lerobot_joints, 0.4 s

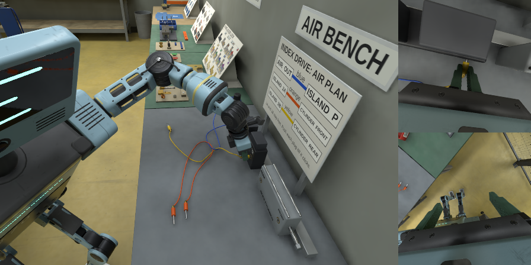R joints 19 146 51 85 144 -108 38, 423 -260 378, 0 0 -100, 0 -100 0, 110. L joints -8 125 31 87 101 -62 51, 596 501 58, 27 17 -95, 52 -86 -1, 12. Torso joints 263. Base. Camera 654 -137 672, -28 72 -64, 92 39 4
{"right_j1.pos": 18.9, "right_j2.pos": 145.7, "right_j3.pos": 50.8, "right_j4.pos": 84.8, "right_j5.pos": 143.5, "right_j6.pos": -107.7, "right_j7.pos": 38.0, "right_grip.pos": 100, "left_j1.pos": -8.2, "left_j2.pos": 124.7, "left_j3.pos": 30.5, "left_j4.pos": 87.0, "left_j5.pos": 100.9, "left_j6.pos": -62.2, "left_j7.pos": 51.5, "left_grip.pos": 11, "t1.pos": 262.7, "forward.pos": 0.0, "left.pos": 0.0, "turn_left.pos": 0.0}

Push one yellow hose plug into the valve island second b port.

{"right_j1.pos": 18.5, "right_j2.pos": 146.1, "right_j3.pos": 50.8, "right_j4.pos": 84.4, "right_j5.pos": 143.5, "right_j6.pos": -107.7, "right_j7.pos": 37.9, "right_grip.pos": 100, "left_j1.pos": -10.3, "left_j2.pos": 125.7, "left_j3.pos": 31.3, "left_j4.pos": 83.5, "left_j5.pos": 101.3, "left_j6.pos": -60.9, "left_j7.pos": 49.8, "left_grip.pos": 0, "t1.pos": 262.7, "forward.pos": 0.1, "left.pos": 0.1, "turn_left.pos": 0.0}
